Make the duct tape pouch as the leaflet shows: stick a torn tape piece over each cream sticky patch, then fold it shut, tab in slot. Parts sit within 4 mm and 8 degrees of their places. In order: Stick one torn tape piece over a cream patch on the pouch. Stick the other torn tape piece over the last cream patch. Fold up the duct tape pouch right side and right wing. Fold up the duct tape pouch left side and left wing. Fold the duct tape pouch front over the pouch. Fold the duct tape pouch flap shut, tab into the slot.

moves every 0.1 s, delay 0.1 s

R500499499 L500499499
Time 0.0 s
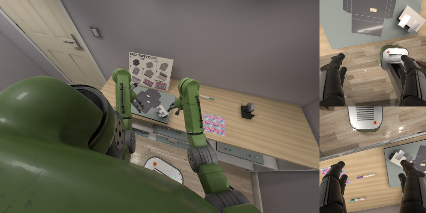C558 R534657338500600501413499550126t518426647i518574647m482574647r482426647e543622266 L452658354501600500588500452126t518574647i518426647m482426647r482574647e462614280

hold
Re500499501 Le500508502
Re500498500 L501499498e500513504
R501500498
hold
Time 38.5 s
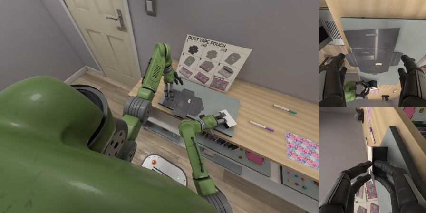C558 R590644321591526532475596492000t518493647i518509647m482508647r482489646e548630225 L525637366535592481548500588126t519574646i518426646m482426647r482574647e477598311

Ri500495500
Rr500505500
Rt500508496i500489495m500489495r500510496
R500499499t500518490i500475485m500475485r500523487 L500499499
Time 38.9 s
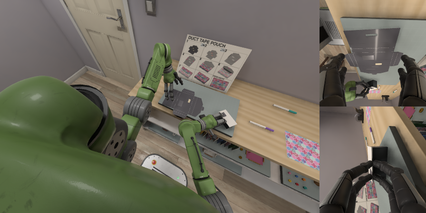C558 R590644321591526532475596492000t518494648i518507648m482506648r482492647e549630225 L525637366535592481548500588126t519574646i518426646m482426647r482574647e477598311

R500498499499500502500t500527482i500463473m500462473r500535475
R501495500499500504500t500529480i500461469m500460468r500538471
R501493500498500507500i500461470m500461469r500537472
R503489500497500510500m500461470
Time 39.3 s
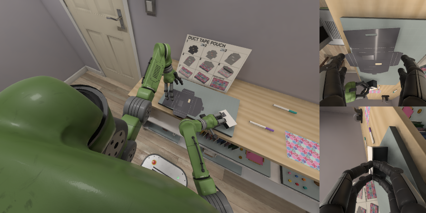C558 R591643321590531532470595490000t518497646i518506646m482504646r482494645e548629225 L525637366535592481548500588126t519574646i518426646m482426647r482574647e477598310

R504485501496500513500m500461470r500536473
R504481501495500515500
R505478502495500516500
R504477503495499515500
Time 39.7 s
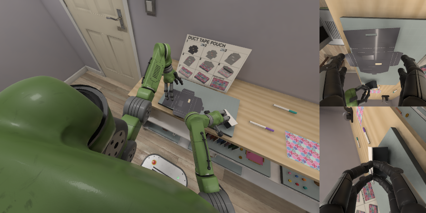C558 R592638322581552528451586483000t518497646i518506646m482504646r482495645e548625230 L525637366535592481548501588126t519574646i518426646m482426647r482574647e477598310

R501481504495497514500
R498485506495494512500
R493489509496491509500
R488493512497487506500
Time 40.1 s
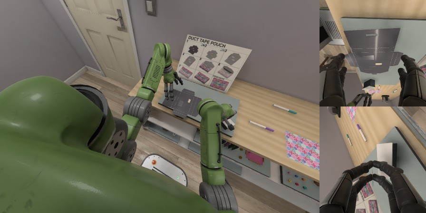C558 R592631325567568529437573474000t518497646i518506646m482504646r482494645e549619236 L525637366535592481548500588126t519574646i518426646m482426647r482574647e477598311

R484496514498484504500
R482498515498483502500
R481500516499482502500
R481500517499482502500
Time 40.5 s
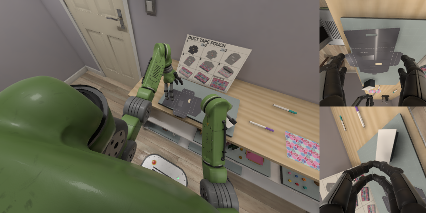C558 R585629332555573541442569456000t518497646i518506646m482504646r482494645e549619237 L525637366535592481548500588126t519574646i518426646m482426647r482574647e477598310

R481499516499482502500
R481498516499482502500
R481499516499482502500
R479502517499483502500
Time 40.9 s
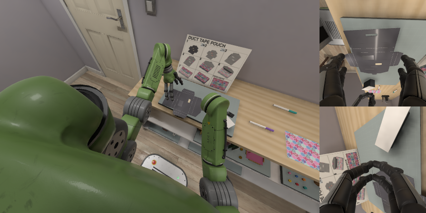C558 R576629340541575552454566440000t518497646i518506646m482504646r482494645e549619239 L525637366535592481548500588126t519574646i518426646m482426647r482574647e477598310

R477506519499486502500
R475512521499489501500
R474517523500492501500
R474520522
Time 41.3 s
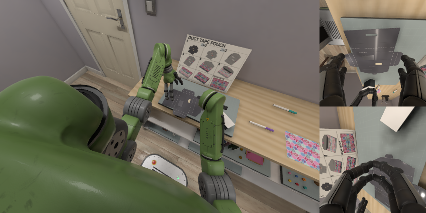C558 R565633349529577557466564431000t518497646i518506646m482504646r482494645e548620244 L525637366535592481548500588126t519574646i518426646m482426647r482574647e477598310

R476519519
R481516514
R488511509
R494506505
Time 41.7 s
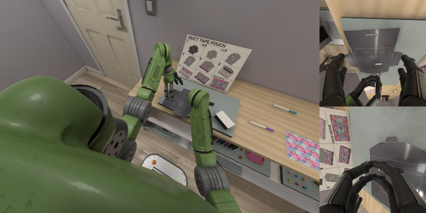C558 R556641357527577558467564431000t518497646i518506646m482504646r482494645e546621249 L525637366535592481548500588126t519574646i518426646m482426647r482574647e477598310

R497502501501499500500
hold
hold
hold
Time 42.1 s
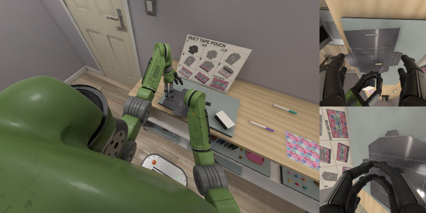C558 R554642358527577558467564431000t518497646i518506646m482504646r482494645e546621249 L525637366535592481548500588126t519574646i518426646m482426647r482574647e477598310

hold
R504506502498500501500
R506512504496499502500
R504513501496499502500
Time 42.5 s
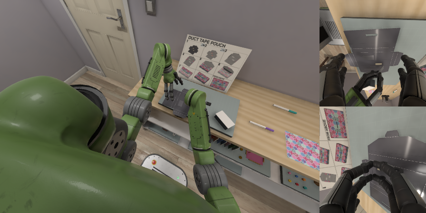C558 R555644359526578557467562429000t518497646i518506646m482504646r482494645e546621250 L525637366535592481548500588126t519574646i518426646m482426647r482574647e477598310

R500510496496500502500
R498508495493500503500
R498507496490500505500
R500506497487500506500
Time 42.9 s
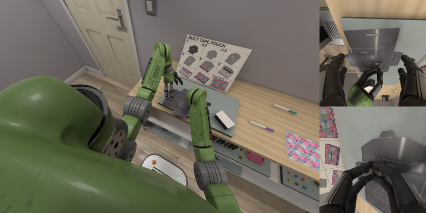C558 R555650358521585547464552423000t518497646i518506646m482504646r482494645e547619254 L525637366535592481548500588126t519574646i518426646m482426647r482574647e477598310

R501505499485500507500
R501503501484500507500
R501501502483500507500
R501501502483500506500
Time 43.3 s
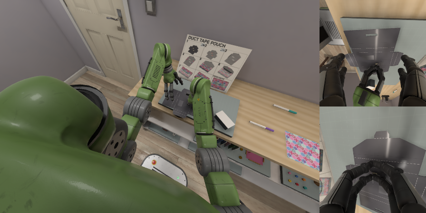C558 R555652358513595529460532414000t518497646i518506646m482504646r482494645e548614262 L525637366535592481548500588126t519574646i518426646m482426647r482574647e477598310

R501502502484500505500
R501504501484501504500
R501505501484501503500
R501506501484500503500
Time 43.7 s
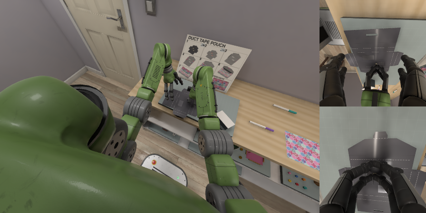C558 R555652359506600505458507410000t518497646i518506646m482505647r482495645e550603277 L525637366535592481548500588126t519574646i518426646m482426647r482574647e477598310

R501505501486500503500r500535474
R501505499492501502500m500460469
Rr500534475
hold
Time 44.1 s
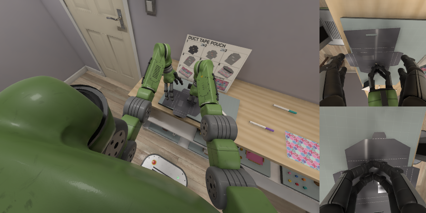C558 R555652359501599489457491410000t518497646i518506646m482506647r482496644e552593287 L525637366535592481548500588126t519574646i518426646m482426647r482574647e477598310

hold
Rt500510494i500479487m500477486r500515493
Rt500494501i500507500m500507500r500489505
Ri500507499r500485505
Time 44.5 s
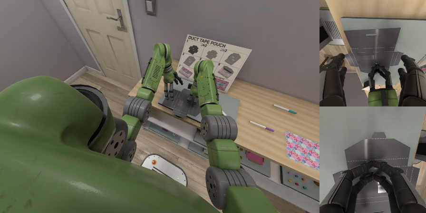C558 R555652359501599490457491410000t518495646i518505646m482506647r482496644e552593287 L525637366535592481548500588126t519574646i518426646m482426647r482574647e477598310

Rm500507499r500484505
Ri500509500m500507499
Ri500511501m500507499r500484505
R500503498t500499500i500511501m500508499
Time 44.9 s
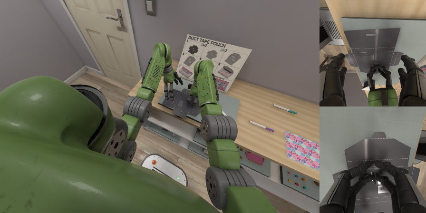C558 R555653359501599489457491410007t518491647i518514646m482512646r482494644e552593287 L525637366535592481548500588126t519574646i518426646m482426647r482574647e477598310

Rt500498500i500512501m500509500
Ri500512501m500512501r500487505
Rt500497500i500512500m500515503r500488505
Rt500498500m500517503r500490504
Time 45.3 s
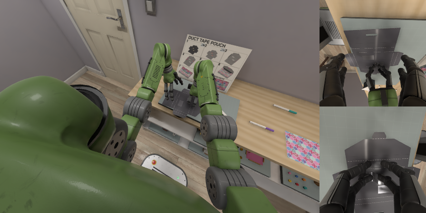C558 R555653359501599489457491410024t518490646i518530647m482520647r482493644e552593287 L525637366535592481548500588126t519574646i518426646m482426647r482574647e477598310

hold
Rt500502500m500514501r500499503
Rm500513500r500502502
R501504499497500500500m500507499r500505501
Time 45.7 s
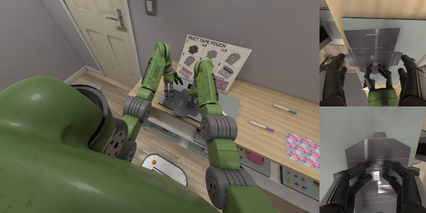C558 R555652359501599490457491410029t518490646i518535647m482536649r482492646e552593287 L525637366535592481548500588126t519574646i518426646m482426647r482574647e477598310

R501504499492500502500m500499499r500504501e503490517
R501504499491499503500m500494500r500501502
R500503499495499502500m500493500r500494504
R500503497t500499501r500487505
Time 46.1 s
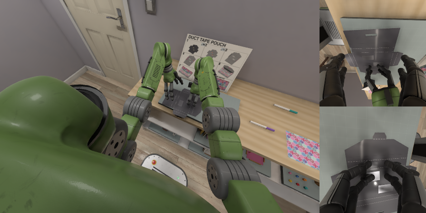C558 R556652359498598480458481411027t518491646i518535647m482534648r482498645e553587293 L525636366535592481548500588126t519574646i518426646m482426647r482574647e477597310

Rt500498501r500485504
R500503497t500498501r500487503
Rt500498501m500504498r500487503
Rt500499501r500486504
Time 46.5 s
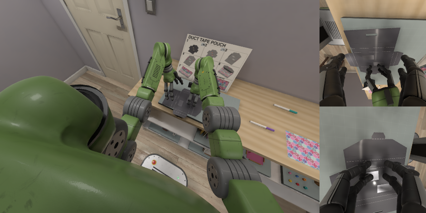C558 R555652359497598480458481411029t518490647i518535647m482532648r482493646e553587294 L525636366535592481548500588126t519574646i518426646m482426647r482574647e477598310

Rr500485504
Rt500499500m500502500r500484505
Rt500500499
Rr500487504
Rr500489504
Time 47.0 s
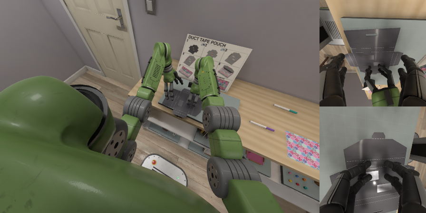C558 R555651359497598480458481411028t518490646i518535647m482536647r482491646e553587293 L525636366535592481548500588126t519574646i518426646m482426647r482574647e477598310

Rr500491504
Rr500493504
Rr500494503
Rr500495503
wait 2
R500499497e500504501 Le501499501
R500494497e500502499
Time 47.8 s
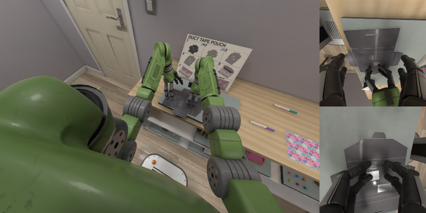C558 R555651359497598480458480411028t518490646i518535647m482536647r482491647e553588293 L525636366535592481548500588126t519574646i518426646m482426647r482574647e477597310

R500495498r500494503e500499500
R500497498r500499500e500499501
Rr500503499e500500501
Rr500504498
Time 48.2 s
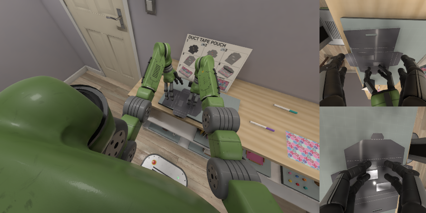C558 R555650358498598480458481411028t518490646i518535647m482536647r482487648e553588293 L525636366535592481548500588126t519574646i518426646m482426647r482574647e477597310

Rt500488500i500487500m500485500r500492498
R501498498501500500500t500483500i500492500m500491500r500485499
R500496497503500499500t500479500i500499500m500498500r500479499
R499495496507501499500t500481500i500511500m500510500r500479500
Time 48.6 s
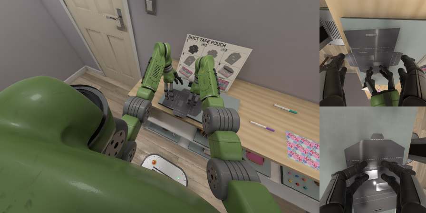C558 R555649358498598482458483411037t518474646i518527647m482528647r482476647e552589291 L525636366535592481548500588126t519574646i518426646m482426647r482574647e477597310

R499494494510501498500t500482500i500517500m500516500r500480500
R499491492511500499500t500482500i500519500m500518500r500481500
R499489492512500500500t500482500i500519500m500519500r500481500
R502490492512500503500t500486500i500515500m500515500r500485500
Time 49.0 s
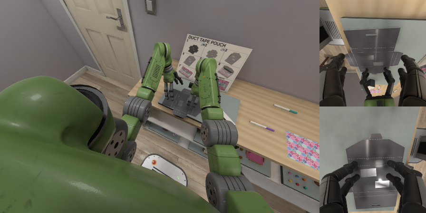C558 R555646356500600499457499410080t518452647i518548647m482547647r482453647e552597280 L525636366535592481548500588126t519574646i518426646m482426647r482574647e477597310

R505491491511500506500
R508491491508500510500m500505499
R510492492505500513500
R512493493504500515500t500499500
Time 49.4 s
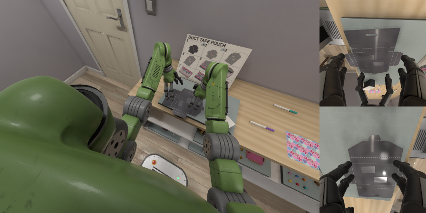C558 R557642354489599511457506410096t518444647i518556647m482556647r482444647e554602273 L525636366535592481548500588126t519574646i518426646m482426647r482574647e477597310

R512493493503499515500
R510494493503499514500
R508496494502500511500
R506497495501500507500
